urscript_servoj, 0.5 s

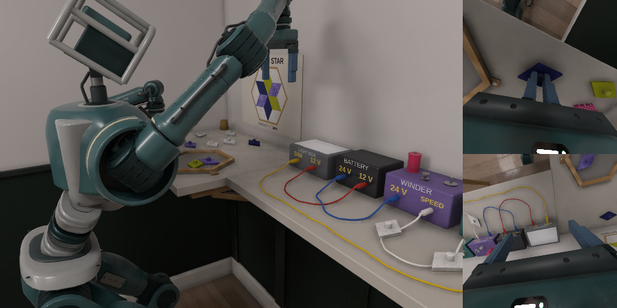R joints 134 12 -102 49 -55 115 -139, 488 -110 298, 0 0 -100, 0 100 0, 110. L joints 133 96 -111 133 -78 108 -131, 277 374 35, 0 0 -100, -17 99 0, 12. Torso joints 245. Base. Camera -94 -894 373, 46 84 -29, 87 -49 -3
servoj([2.3301, 0.2024, -1.7873, 0.8591, -0.9531, 2.0091, -2.4267]) # right
rq_move(0) # right
servoj([2.3129, 1.6727, -1.9395, 2.3156, -1.3668, 1.8851, -2.2827]) # left
rq_move(226) # left
set_torso([0.245])
set_base([0.000, 0.000, 0.0000])

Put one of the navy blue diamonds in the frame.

servoj([2.3304, 0.2017, -1.7873, 0.8569, -0.9532, 2.0103, -2.4278]) # right
servoj([2.3696, 1.4730, -1.9010, 2.3329, -1.1865, 1.8496, -1.8179]) # left
rq_move(235) # left
set_base([0.000, 0.000, -0.0001])
